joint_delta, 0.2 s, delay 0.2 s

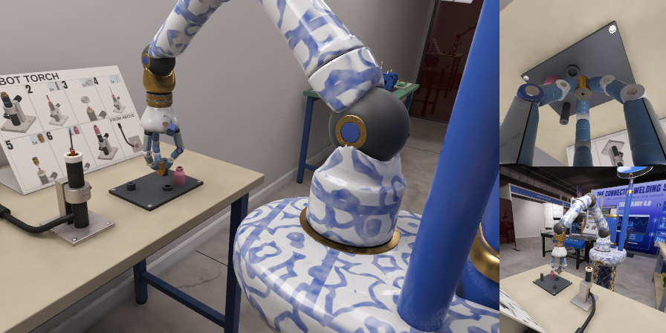R joints 16 41 3 94 -3 45 -37, 553 -118 91, 1 -1 -100, 90 44 1, 16, tips 0 -16 146, 14 8 146, -14 8 146. Torso joints 531. Camera -16 543 450, 40 -83 -38, -88 -46 7

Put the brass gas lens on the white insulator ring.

R444432529475489597501485t500507497i490495495m510494495
